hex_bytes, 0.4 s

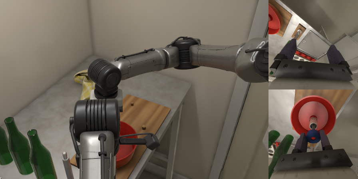R -84 605 629, 0 100 0, 100 0 4, 40. L -63 500 338, 0 100 0, 3 0 -100, 94. Camera 769, 0 61 79, 100 0 0

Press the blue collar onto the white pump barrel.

80180182C800800800FD8800800800800800800000
